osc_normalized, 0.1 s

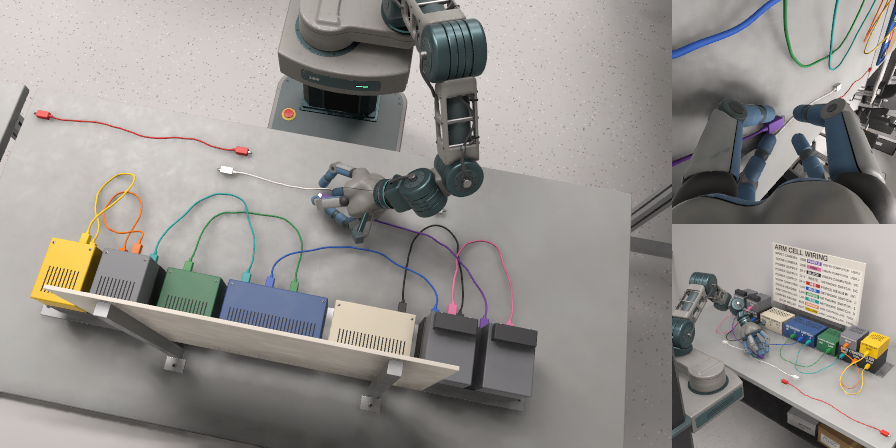R 437 64 31, -13 -71 -69, -78 -35 51, 39, tips 0 -29 157, 30 0 158, 0 29 157, -29 0 157. Base. Camera 927 152 1248, -33 -5 -94, -17 98 1

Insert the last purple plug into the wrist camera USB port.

[-0.001, 0.000, -0.002, 0.000, 0.000, 0.000, 0.51, 0.000, 0.000, 0.000, 0.000, 0.000, 0.000, 0.000, 0.000, 0.000, 0.000, 0.000, 0.000, 0.000, 0.000, 0.000]
